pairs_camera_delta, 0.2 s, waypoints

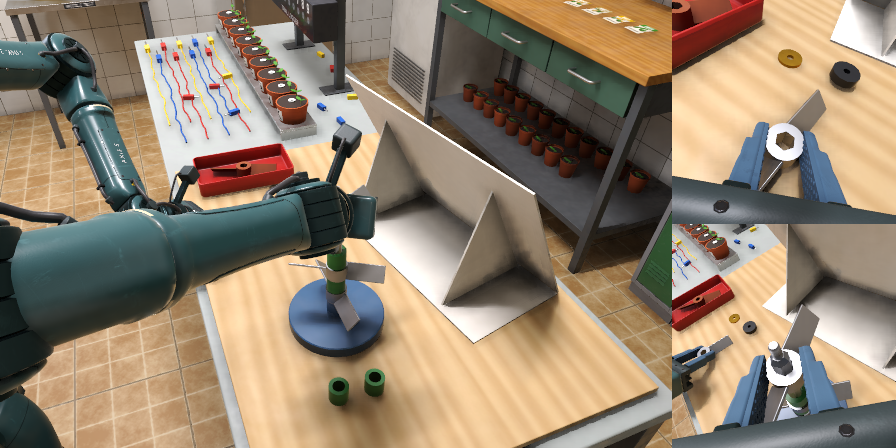R 2 -19 694, 13 -7 99, 99 10 -12, 29. L -186 9 979, 56 7 82, 72 44 -53, 29. Camera 656, 0 -77 -63

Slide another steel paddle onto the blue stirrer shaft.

R: position x=+0 y=+14 z=+10 rotation rx=+0.1 ry=+0.1 rz=+0.0 grip=-28 | L: position x=+0 y=+0 z=+0 rotation rx=+0.0 ry=+0.0 rz=+0.0 grip=-29
